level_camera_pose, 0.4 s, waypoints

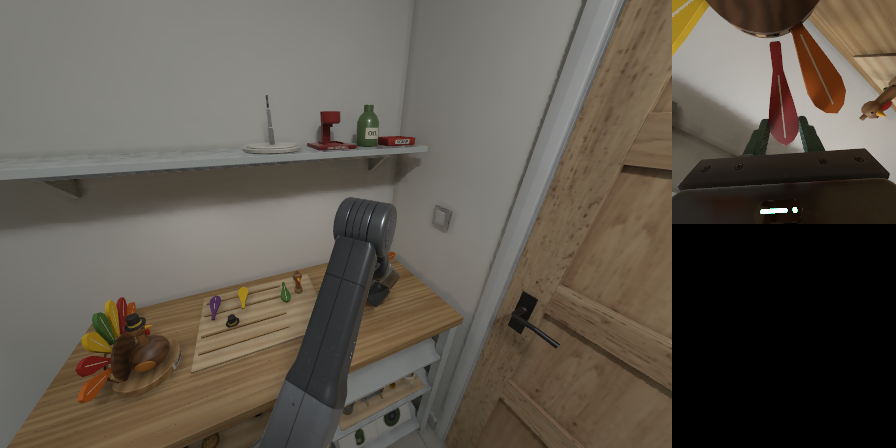R 25 509 768, -44 0 90, -66 68 -33, 41. Base. Camera 1569, 0 42 91, 100 0 0
R506627442456500590434568467041 B500500500

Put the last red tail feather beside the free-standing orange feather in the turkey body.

R507629443456500590434568467036
